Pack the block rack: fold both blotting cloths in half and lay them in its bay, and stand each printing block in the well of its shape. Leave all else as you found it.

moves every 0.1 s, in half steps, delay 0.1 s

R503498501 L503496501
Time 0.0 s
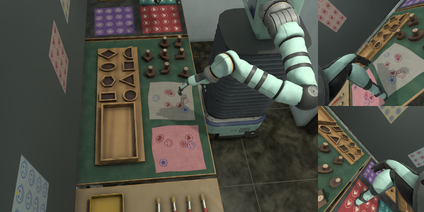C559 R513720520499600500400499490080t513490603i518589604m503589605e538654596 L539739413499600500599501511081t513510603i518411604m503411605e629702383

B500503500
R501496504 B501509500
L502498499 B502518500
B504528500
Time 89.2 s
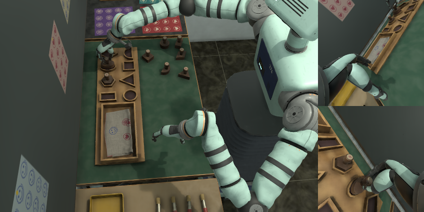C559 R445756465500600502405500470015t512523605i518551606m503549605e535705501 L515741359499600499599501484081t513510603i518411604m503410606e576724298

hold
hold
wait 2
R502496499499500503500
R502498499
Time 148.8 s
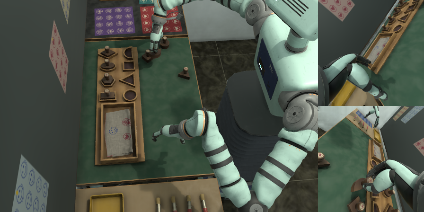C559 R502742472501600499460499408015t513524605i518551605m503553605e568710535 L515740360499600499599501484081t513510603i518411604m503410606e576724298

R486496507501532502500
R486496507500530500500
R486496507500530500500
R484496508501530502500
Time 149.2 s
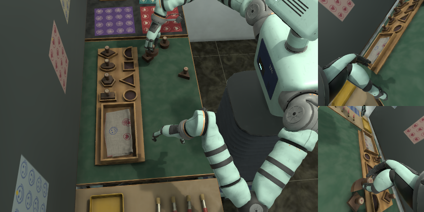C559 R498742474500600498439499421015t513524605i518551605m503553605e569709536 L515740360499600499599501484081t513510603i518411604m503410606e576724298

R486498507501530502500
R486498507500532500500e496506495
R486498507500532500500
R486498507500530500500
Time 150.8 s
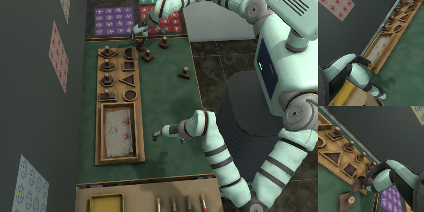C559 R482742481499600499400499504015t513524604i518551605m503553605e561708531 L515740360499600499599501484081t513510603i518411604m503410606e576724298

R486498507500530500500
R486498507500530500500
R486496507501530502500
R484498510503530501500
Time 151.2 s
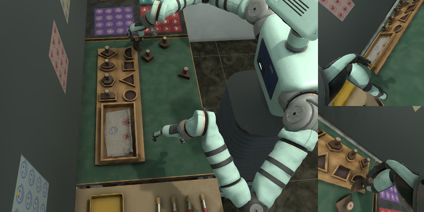C559 R478743483499600499404499528015t513524604i518551605m503553605e556709527 L515740360499600499599501484081t513510603i518411604m503410606e576724298

R483504511500530500500
R479510512500532500500
R474516511500530500500
R472522510501526502500t500515495i499491497m501493497
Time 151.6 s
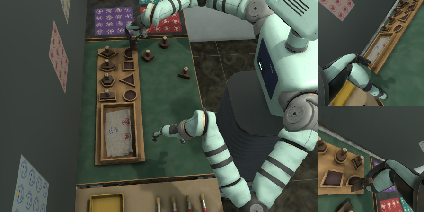C559 R474744485499600500413499550015t513524604i518551605m503553605e552710523 L515740359499600499599501484081t513510603i518411604m503410606e576724298

R478524510503522501500t501517495i499490497m501492497
R484522510500514500500t501519494i499489496
R491518505500508500500
R497518503t500513496i499493497m500493497
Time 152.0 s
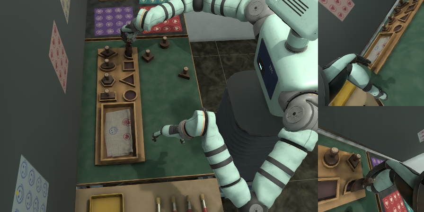C559 R468750488499600500423500563015t513525604i518551605m504553605e548713518 L515741359499600499599501484081t513510603i518411604m503410606e576724298

R499514503501500502500
R501510502i499493498
R502504499
R502502499
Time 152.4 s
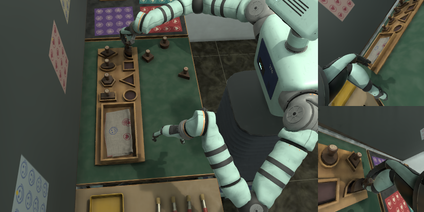C559 R467754489499600500423499564015t513524604i518551605m504553605e548715517 L515740359499600499599501484081t513510603i518411604m503410606e576724298

hold
hold
hold
R502498499
R502500495500498500500
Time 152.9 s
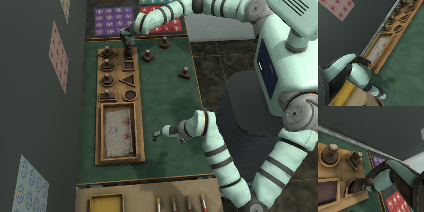C559 R467755489499600500423499564015t513524604i518551605m504553605e548715517 L515740359499600499599501484081t513510603i518411604m503410606e576724298

R502500493
hold
R501498497
hold
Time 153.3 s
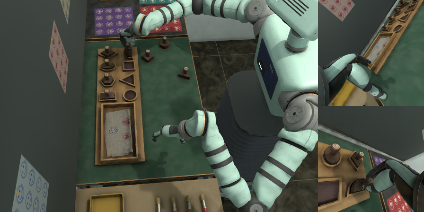C559 R467755488499600500423499564015t513524604i518551605m504553605e548715516 L515740359499600499599501484081t513510603i518411604m503410606e576724298

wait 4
R504498499
R504500499
R503502501
R503504501
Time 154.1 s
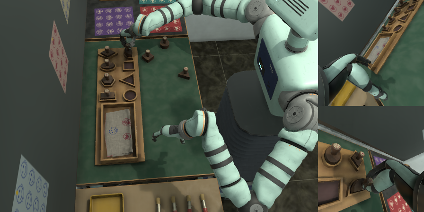C559 R467756487499600500423499564015t513524604i518551605m504553605e548716516 L515740359499600499599501484081t513510603i518411604m503410606e576724298

R502504499
R502502499
R504502499
R504504499
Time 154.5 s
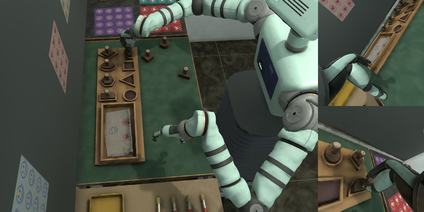C559 R467757487499600500423499564015t513524604i518551605m504553605e548716516 L515740359499600499599501484081t513510603i518411604m503410606e576724298

R502504499
R502504499
hold
hold
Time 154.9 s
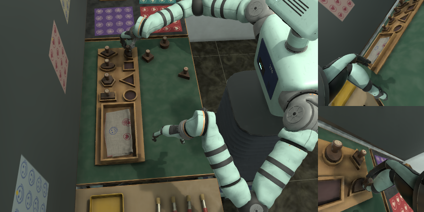C559 R467759487499600500423499564015t513524604i518551605m504553605e548717515 L515740359499600499599501484081t513510603i518411604m503410606e576724298

R502500499t500511497i500494498m500495498
Rt500504499i500498499m500498499
Rt500499500i500501500m500501500
Rt500499500i500502500m500501500
Rt500498500i500502500m500502500
Rt500498500i500502500m500502500
Rt500494500i500507500m500506500
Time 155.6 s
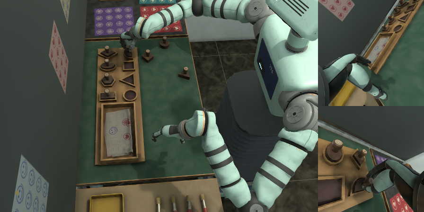C559 R467759487499600500423499564019t513522605i518553605m503555605e548717515 L515741359499600499599501484081t513510603i518411604m503410606e576724298

Rt500490500i500512500m500511500
Rt500489500i500514500m500512500
R502496499
hold
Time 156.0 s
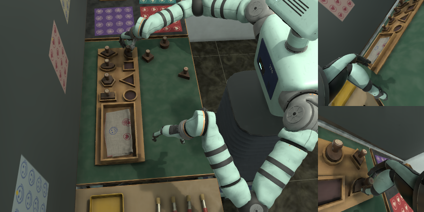C559 R467759487499600500423499564037t513514605i518564605m503564605e548717515 L515740359499600499599501484081t513510603i518411604m503410606e576724298

hold
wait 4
R502494499
R502488499
R504480501501498502500
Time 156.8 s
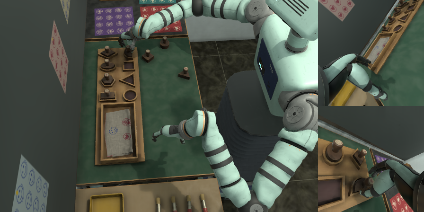C559 R467759487499600500423499564046t513510605i518569605m503568605e548717515 L515740359499600499599501484081t513510603i518411604m503410606e576724298

R507472502501496502500
R513468500500494500500
R523470498500486500500
R533476497500478500500
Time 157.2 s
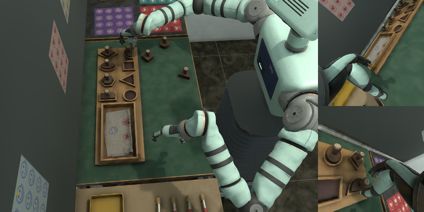C559 R468754487498600500421498561046t513510605i518569605m503568605e549715517 L515740359499600499599501484081t513510603i518411604m503410606e576724298

R535482496499472498500
R529488498499470498500
R523494498500468500500
R516496496500466500500
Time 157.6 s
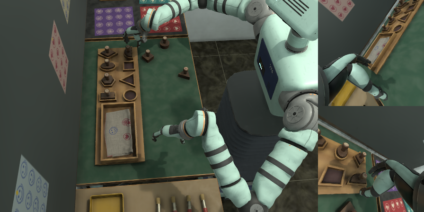C559 R475751486498600500410498544046t513510605i518569605m503568605e555713524 L515740359499600499599501484081t513510603i518411604m503410606e576724298

R512498498499466498500
R510500498499468498500
R510500498500468500500
R511498500500466500500
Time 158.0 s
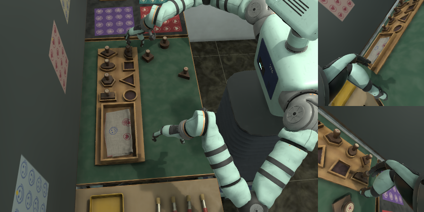C559 R477751486499600500402499520046t513510605i518569605m503568605e559711529 L515740360499600499599501484081t513510603i518411604m503410606e576724298

R511498500498466501500
R511498500498468501500
R512498498500468500500
R514498497500468500500
